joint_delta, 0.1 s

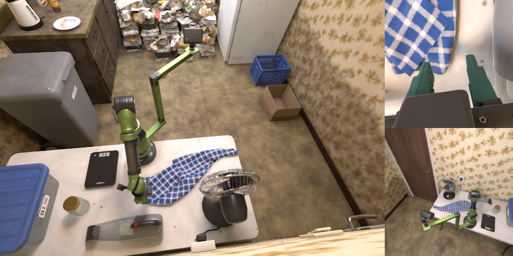R joints -8 7 -48 129 -7 54 -101, 238 -180 850, 0 0 -100, 68 -73 0, 45. Camera 534 -223 1819, -32 44 -84, 78 62 3

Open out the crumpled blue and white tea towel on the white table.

R497562541535600410528495
